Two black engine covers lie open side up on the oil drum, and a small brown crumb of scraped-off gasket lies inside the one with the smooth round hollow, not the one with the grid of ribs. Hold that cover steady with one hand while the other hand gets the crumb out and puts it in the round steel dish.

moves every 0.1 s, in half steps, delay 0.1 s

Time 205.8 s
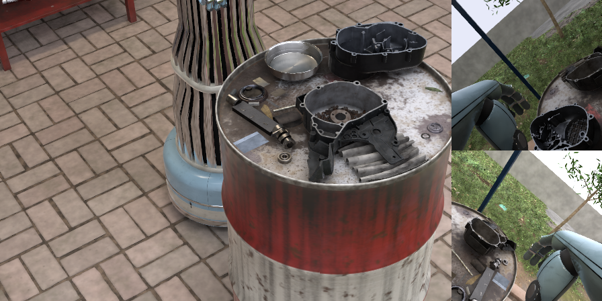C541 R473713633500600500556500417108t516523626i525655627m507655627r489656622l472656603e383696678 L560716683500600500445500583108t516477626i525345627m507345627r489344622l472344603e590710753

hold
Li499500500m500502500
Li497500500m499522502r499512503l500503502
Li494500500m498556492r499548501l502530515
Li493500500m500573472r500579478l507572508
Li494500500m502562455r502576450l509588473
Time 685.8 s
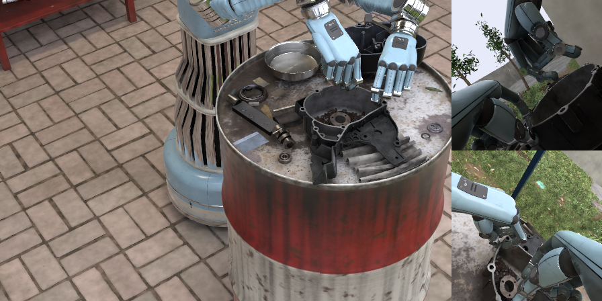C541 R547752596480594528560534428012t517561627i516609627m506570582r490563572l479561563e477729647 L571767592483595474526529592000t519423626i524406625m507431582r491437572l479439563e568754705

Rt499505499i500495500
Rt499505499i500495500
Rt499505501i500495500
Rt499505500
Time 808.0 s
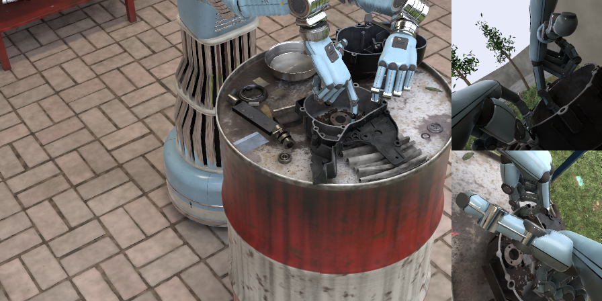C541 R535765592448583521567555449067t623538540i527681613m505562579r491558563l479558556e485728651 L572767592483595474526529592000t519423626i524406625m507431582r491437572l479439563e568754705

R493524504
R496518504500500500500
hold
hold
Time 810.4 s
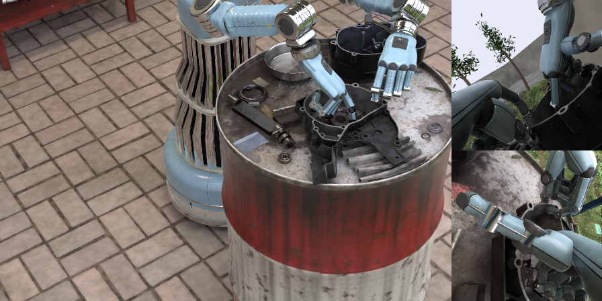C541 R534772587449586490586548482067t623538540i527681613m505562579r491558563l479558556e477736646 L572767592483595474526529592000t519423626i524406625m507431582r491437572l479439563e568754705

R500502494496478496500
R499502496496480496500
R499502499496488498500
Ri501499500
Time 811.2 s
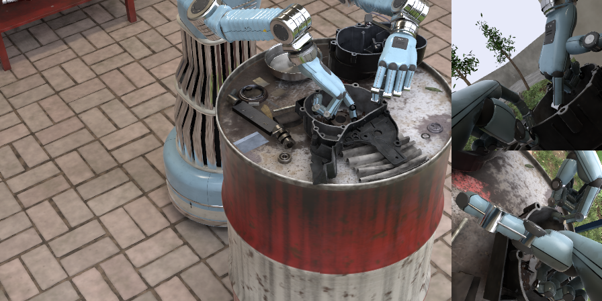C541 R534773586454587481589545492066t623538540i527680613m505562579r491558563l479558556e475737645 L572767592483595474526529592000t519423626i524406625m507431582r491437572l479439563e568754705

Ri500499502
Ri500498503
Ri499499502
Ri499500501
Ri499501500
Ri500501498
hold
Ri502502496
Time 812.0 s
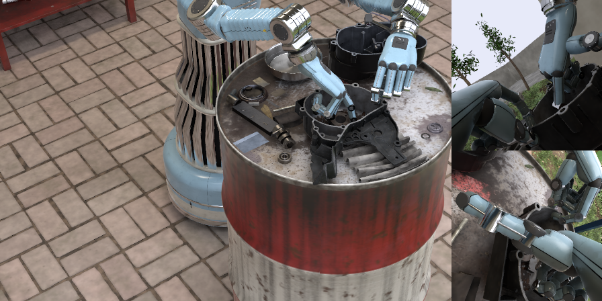C541 R534773586454587481589545492067t623538540i526681613m505562579r491558563l479558556e475737645 L572767592483595474526529592000t519423626i524406625m507431582r491437572l479439563e568754705

Ri502501497
Ri502501498
R500498500i501499501
R499498499i499499502
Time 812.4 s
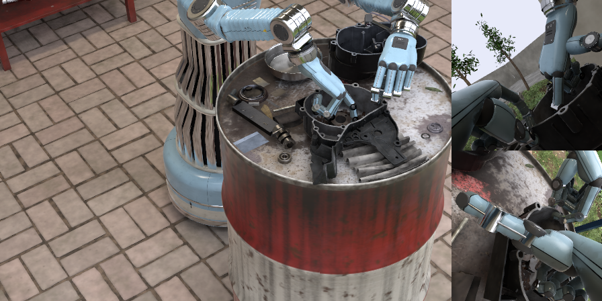C541 R534773586454587481589546492068t623538540i528682611m505562579r491558563l479558556e475737646 L572767592483595474526529592000t519423626i524406625m507431582r491437572l479439563e568754705

R497498497
R497496497
R500492497i500500501
R503488497i500500501
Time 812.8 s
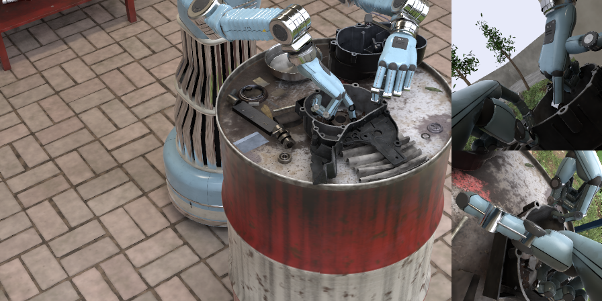C541 R534772585454587481589546492067t623538540i527682613m505562579r491558563l479558556e476736646 L572767592483595474526529592000t519423626i524406625m507431582r491437572l479439563e568754705

R506474500504508499500
R506462503507518496500
R508458509507526496500
R507464510507528496500
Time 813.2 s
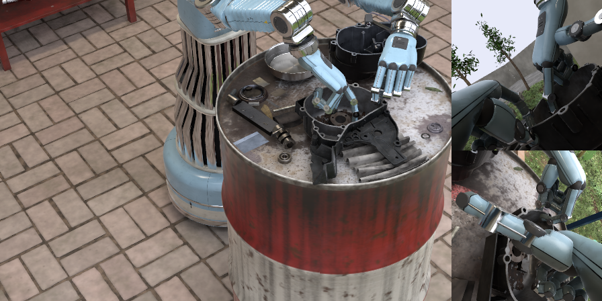C541 R535766586454588490588544484067t623538540i527682613m505562579r491558563l479558556e481729649 L571767592483595474526529592000t519423626i524406625m507431582r491437572l479439563e568754705

R508468512507528496500
R505470512509530495500
R506470513507530493500
R509472513505530493500
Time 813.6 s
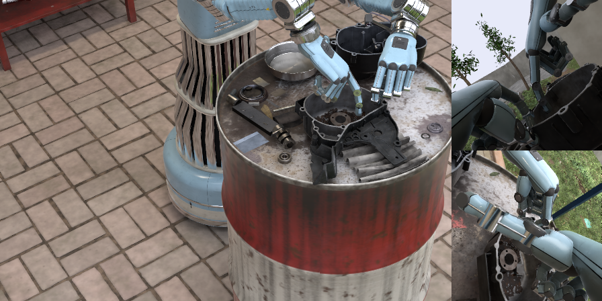C541 R537759589457590506584542467067t623538540i527682613m505562579r491558563l479558556e481727649 L572767592483595474526529592000t519423626i524406625m507431582r491437572l479439563e568754705

R512476513503530495500
R513476515502530493500
R513476515502530493500e485498495
R515478514502530493500
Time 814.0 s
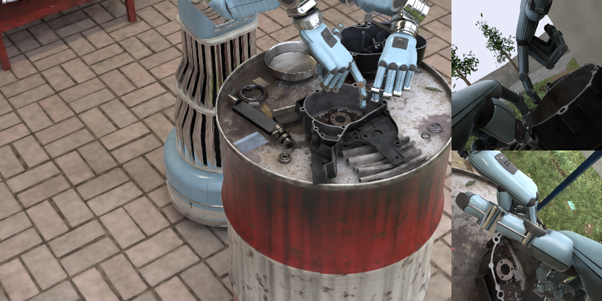C541 R540754592464592516576539449067t623538540i527682613m505562579r491558563l479558556e478727648 L572767592483595474526529592000t519423626i524406625m507431582r491437572l479439563e568754705

R516478515502530493500
R515478516502528493500
R513478515503528492500
R515478514500528492500
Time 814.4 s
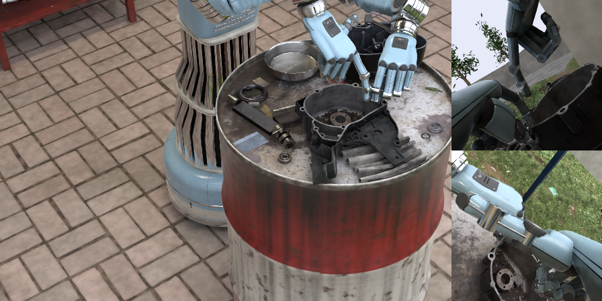C541 R545749596476593526563535431067t623538540i527682613m505562579r491558563l479558556e477727648 L572767592483595474526529592000t519423626i524406625m507431582r491437572l479439563e568754705

R514482512500524494500
R509486510502518496500
R504492507502512496500
hold
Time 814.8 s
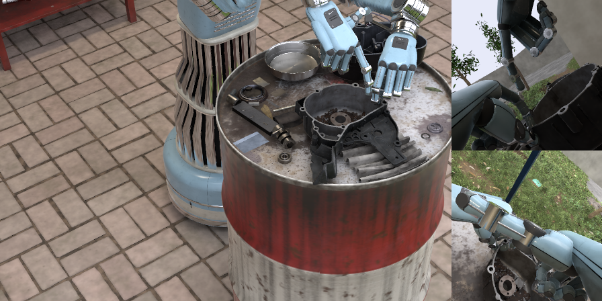C541 R547746598482594529556534424067t623538540i527682613m505562579r491558563l479558556e478726648 L572767592483595474526529592000t519423626i524406625m507431582r491437572l479439563e568754705

R500500500500500500500
hold
hold
hold
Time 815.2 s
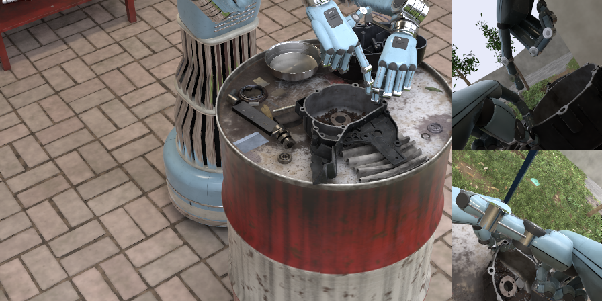C541 R547746598482594529556534424067t623538540i527682613m505562579r491558563l479558556e478726648 L572767592483595474526529592000t519423626i524406625m507431582r491437572l479439563e568754705

Ri499488508
hold
Ri499489507
Ri499492504
hold
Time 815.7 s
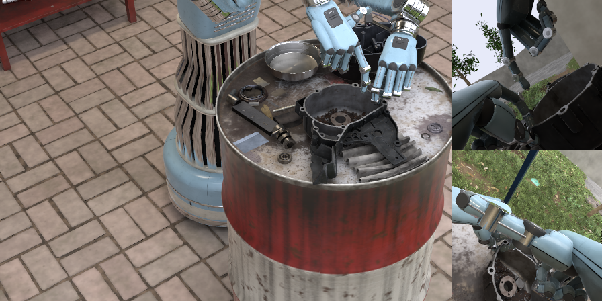C541 R547746598482594529556534424060t623538540i526667622m505562579r491558563l479558556e478726648 L572767592483595474526529592000t519423626i524406625m507431582r491437572l479439563e568754705

hold
hold
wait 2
R493524493504490499500
R488548484507480499500
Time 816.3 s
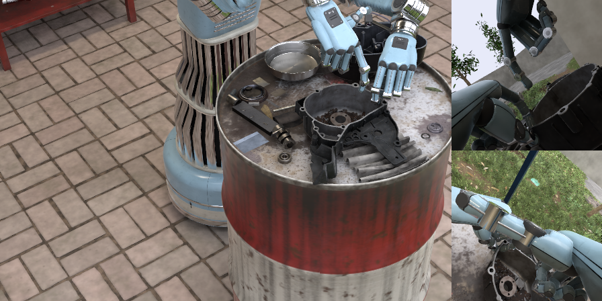C541 R547747598482594529557534425059t623538540i525665623m505562579r491558563l479558556e477727648 L572767592483595474526529592000t519423626i524406625m507431582r491437572l479439563e568754705

R484564479509476498500
R484564485507476496500
R483562491506478497500
R487558498504482499500
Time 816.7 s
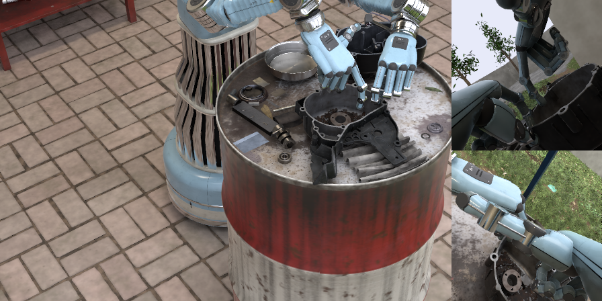C541 R543761594478593531570537439059t623538540i525665623m505562579r491558563l479558556e474735645 L572767592483595474526529592000t519423626i524406625m507431582r491437572l479439563e568754705

R491550502504488499500
R491540502503492497500
R494530503503496497500
R496522504
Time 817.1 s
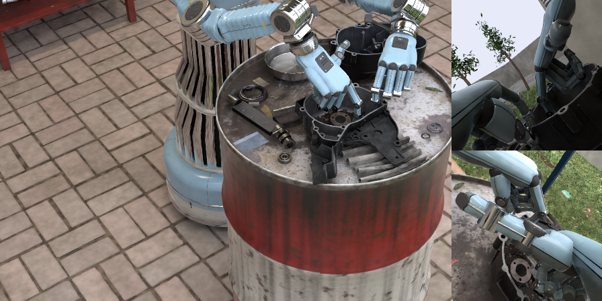C541 R541771594476592531575538446059t623538540i525665623m505562579r491558563l479558556e470742644 L572767592483595474526529592000t519423626i524406625m507431582r491437572l479439563e568754705

R500510503501500499500
R499502501
hold
R500500500
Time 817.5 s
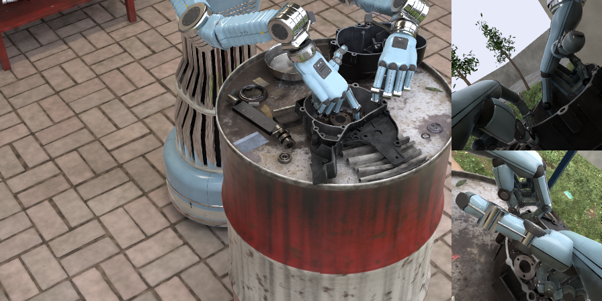C541 R541773594477592532576538446059t623538540i525665623m505562579r491558563l479558556e469744643 L572767592483595474526529592000t519423626i524406625m507431582r491437572l479439563e568754705

R500500500
hold
R500504503
R500508503499498501500
R499506499497490503500
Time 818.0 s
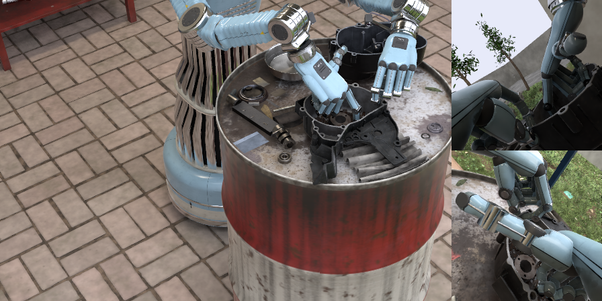C541 R541774595476592531576538447059t623538540i525665623m505562579r491558563l479558556e469744643 L572767592483595474526529592000t519423626i524406625m507431582r491437572l479439563e568754705

R499500496494480503500
R500498494493476504500
R500498494491476505500
R497500494491476505500
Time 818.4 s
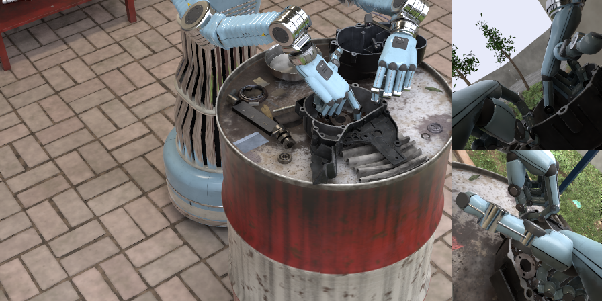C541 R541774593469592523582538458059t623538540i525664623m505562579r491558563l479558556e472742644 L572767592483595474526529592000t519423626i524406625m507431582r491437572l479439563e568754705

R497498494493476504500i501501500
R499498496491474502500
R499500496491476502500
R499498496494486503500i499500500
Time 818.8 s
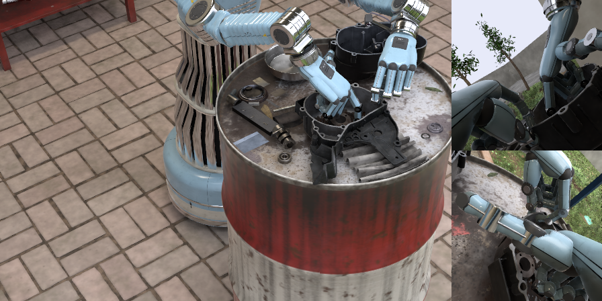C541 R540774591464593510588537472059t623538540i526665623m505562579r491558563l479558556e474740645 L571767592483595474526529592000t519423626i524406625m507431582r491437572l479439563e568754705

R500500500
hold
Ri500500499
R499500499500500500500
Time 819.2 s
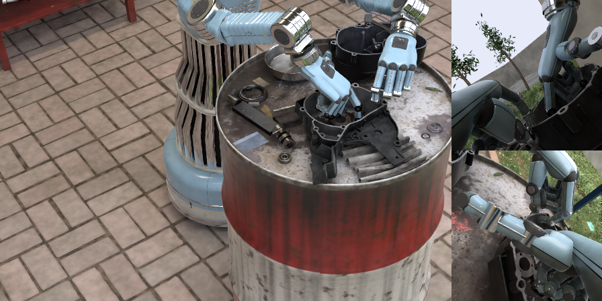C541 R540774591463593509589538473059t623538540i525665623m505562579r491558563l479558556e475740645 L572767592483595474526529592000t519423626i524406625m507431582r491437572l479439563e568754705

R497498497496490501500
R499498496491480502500i501500500
R499498496490474501500
R497498494490474501500
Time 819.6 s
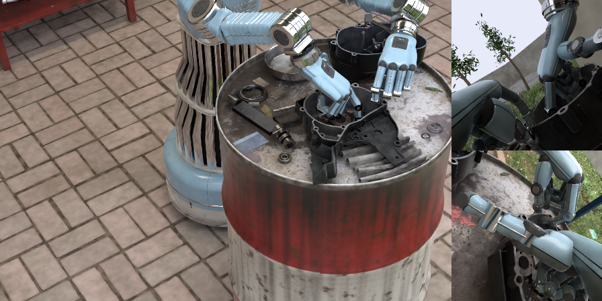C541 R540774589462593499591537483059t623538540i526665623m505562579r491558563l479558556e476739646 L572767592483595474526529592000t519423626i524406625m507431582r491437572l479439563e568754705

R497498494490476501500i500500501
R499498496489474499500
R500498494490474498500i499500501
R499498493492478500500
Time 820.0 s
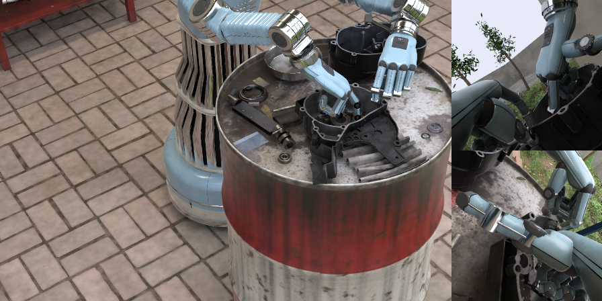C541 R539774587464592485593536498059t623538540i526665623m505562579r491558563l479558556e477738646 L571767592483595474526529592000t519423626i524406625m507431582r491437572l479439563e568754705

R500498497494486500500
hold
hold
hold
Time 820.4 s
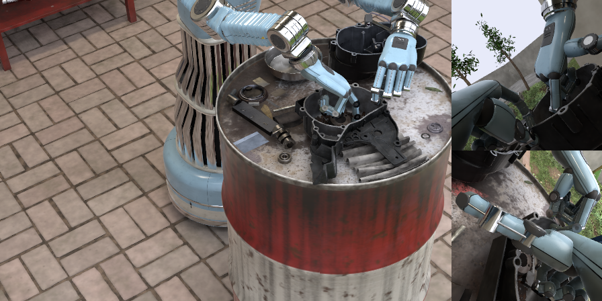C541 R539774586465592480593536503059t623538540i525665624m505562579r491558563l479558556e477737646 L572767592483595474526529592000t519423626i524406625m507431582r491437572l479439563e568754705

hold
R499498499
R500494497
R503488497500502500500
R504478499504510502500
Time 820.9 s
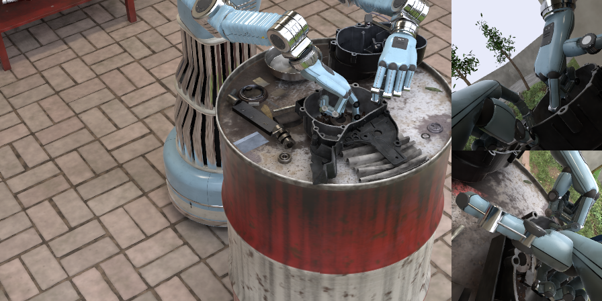C541 R540773586465592481593536502059t623538540i525665624m505562579r491558563l479558556e479735647 L572767592483595474526529592000t519423626i524406625m507431582r491437572l479439563e568754705

R504472502507518502500
R504466504507524502500e533454524
R501468504508528500500e523464520
R504470507507528499500e496490498
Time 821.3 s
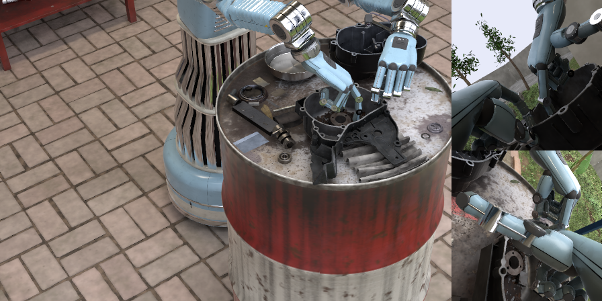C541 R540766587462592493592537489059t623538540i525665624m505562579r491558563l479558556e486726652 L572767592483595474526529592000t519423626i524406625m507431582r491437572l479439563e568754705

R504474507506528500500e479508486
R504474507506530500500
R504474510507530499500
R504472510506528497500
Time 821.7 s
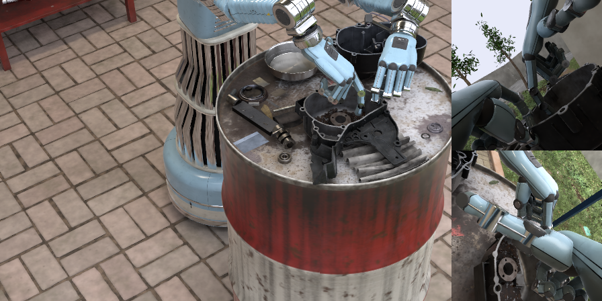C541 R541761589462592506588538470059t623538540i525665624m505562579r491558563l479558556e482727650 L572767592483595475526529592000t519423626i524406625m507431582r491437572l479439563e568754705

R502474509506528497500
R507478510503530497500
R509478513502530496500
R506480513502530496500
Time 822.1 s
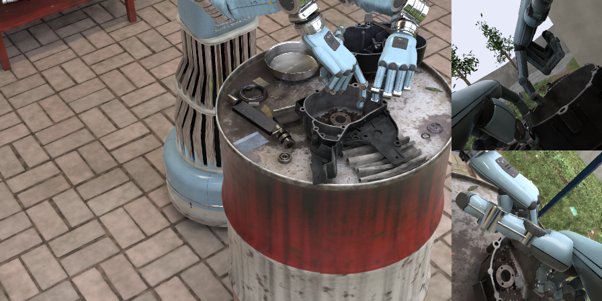C541 R543756592467593516580537452059t623538540i525665624m505562579r491558563l479558556e479728648 L572767592483595474526529592000t519423626i524406625m507431582r491437572l479439563e568754705

R508478512502530496500
R509480513502528496500
R509478513502528496500
R508480515502528496500
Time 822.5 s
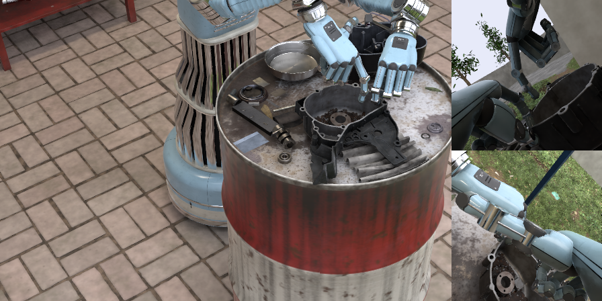C541 R545751595475594524568535436059t623538540i525665624m505562579r491558563l479558556e478728648 L572767592483595474526529592000t519423626i524406625m507431582r491437572l479439563e568754705

R506480513500528497500
R507484510500522497500
R505486509501516499500
hold
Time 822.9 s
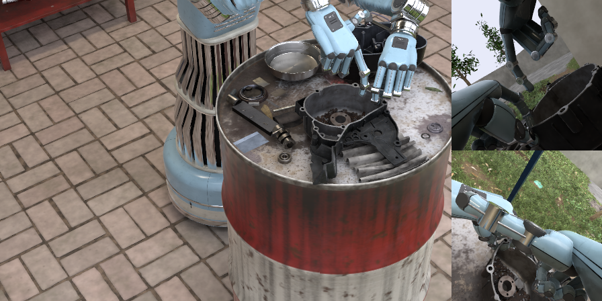C541 R547748597481594528557534425059t623538540i525665624m505562579r491558563l479558556e478727648 L572767592483595474526529592000t519423626i524406625m507431582r491437572l479439563e568754705

R501496501500502500500
hold
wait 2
R499500501i501492503
Ri502487506
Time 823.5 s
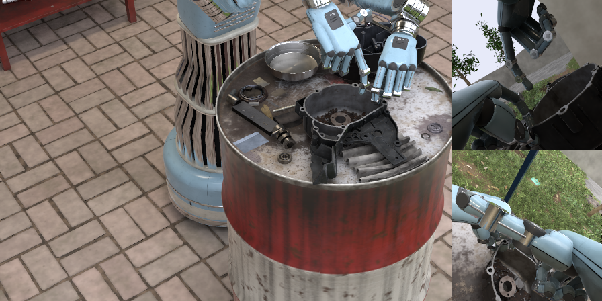C541 R547747597481594529556534424059t623538540i525665624m505562579r491558563l479558556e479726649 L572767592483595474526529592000t519423626i524406625m507431582r491437572l479439563e568754705

Ri503487506
Ri501487505
Ri500487504
Ri499487503
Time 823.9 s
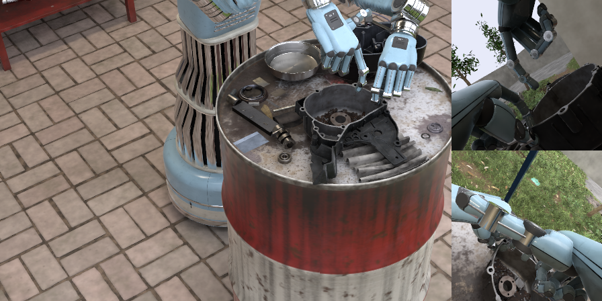C541 R547747597481594529556534425051t623538540i527648631m505562579r491558563l479558556e478726649 L572767592483595474526529592000t519423626i524406625m507431582r491437572l479439563e568754705

Ri499489502
Ri499492501
Ri500494500
Ri500495499
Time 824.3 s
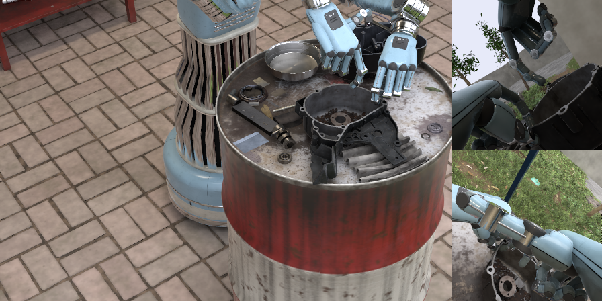C541 R547747597481594529556534424044t623538540i526635633m505562579r491558563l479558556e478726649 L572767592483595474526529592000t519423626i524406625m507431582r491437572l479439563e568754705

Ri500496499
Ri499496499
Ri499496499
Ri500496499
Ri500496499
Ri500496498
Ri500496498
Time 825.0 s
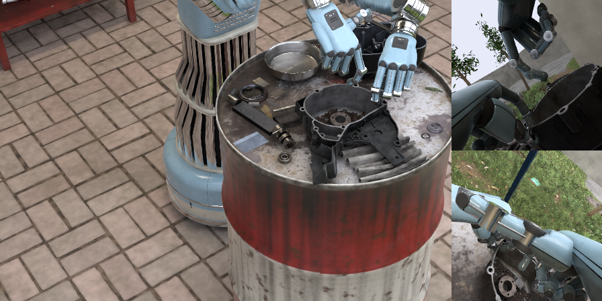C541 R547747597481594529556534424038t623538540i526624630m505562579r491558563l479558556e478726649 L572767592483595474526529592000t519423626i524406625m507431582r491437572l479439563e568754705

R500500500i500496498
R500508494499494496500i500496498
R501520489495484491500i499496498
R497526484493478490500
R497528481492478488500e464530481
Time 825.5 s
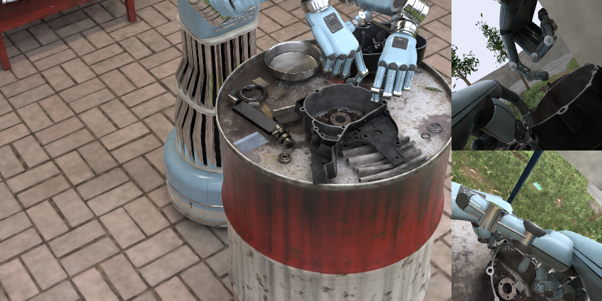C541 R547750595483595525563530428036t623538540i525619628m505562579r491558563l479558556e474731646 L572767592483595474526529592000t519423626i524406625m507431582r491437572l479439563e568754705

R498528480492478488500i500499500
R498528483494478487500
R498528486494478487500
R499528487494478487500
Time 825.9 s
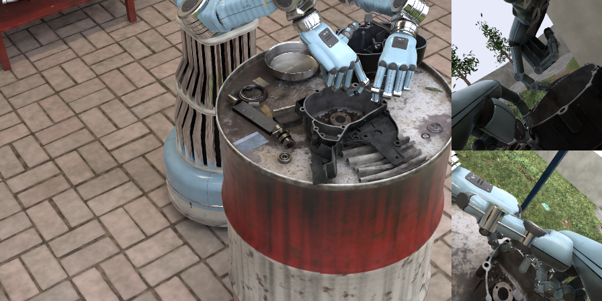C541 R547757591488598517577520439035t623538540i525618628m505562579r491558563l479558556e468738643 L572767592483595474526529592000t519423626i524406625m507431582r491437572l479439563e568754705

R499526490495478486500
R497526494495480486500
R496528496495480486500
R499528496494480484500
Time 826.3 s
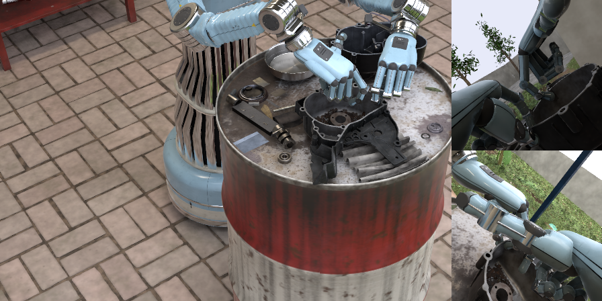C541 R547763589496599511587509452035t623538540i525618628m505562579r491558563l479558556e462746642 L572767592483595474526529592000t519423626i524406625m507431582r491437572l479439563e568754705

R500530494495480483500
R502534496497480484500
R506538497496482487500
R508538500498484489500
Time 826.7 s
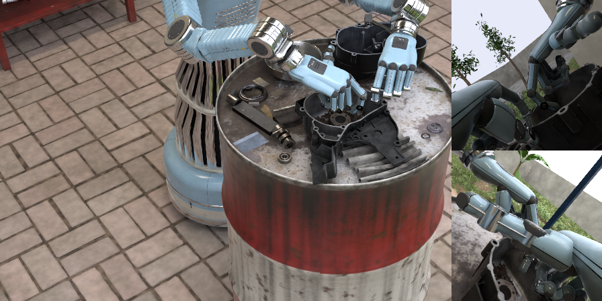C541 R548770587506600508594497466035t623538540i525618628m505562579r491558563l479558556e460754642 L572767592483595474526529592000t519423626i524406625m507431582r491437572l479439563e568754705

R511536503499488493500
R512534505501490499500
R511524506503494503500
R510512508501498504500
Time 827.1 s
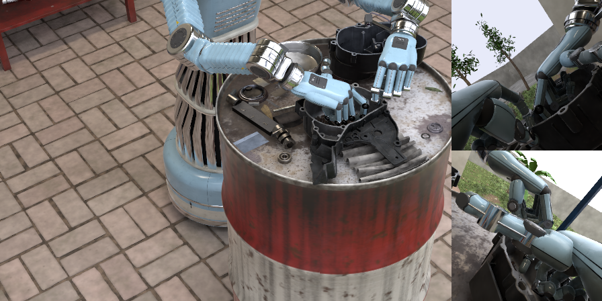C541 R551778588509599509597493475035t623538540i525618628m505562579r491558563l479558556e463757643 L572767592483595474526529592000t519423626i524406625m507431582r491437572l479439563e568754705

R503504506
R500502503
hold
hold
